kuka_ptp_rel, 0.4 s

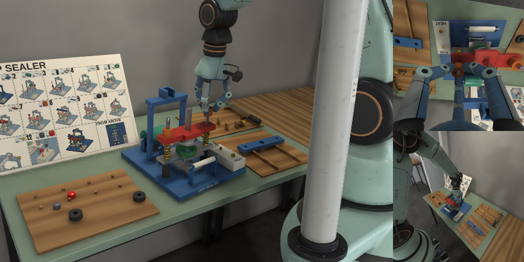R joints -4 14 117 -1 41 -60, 405 29 195, 1 0 -100, 43 90 0, 19, tips 0 -18 146, 14 8 146, -16 10 146. Torso joints 280. Base. Camera -325 650 571, 71 -57 -43, -60 -80 7

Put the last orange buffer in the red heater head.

PTP_REL {A1 -0.01, A2 1.88, A3 0.73, A4 -0.04, A5 -2.61, A6 0.06}
GRIP(4.3)
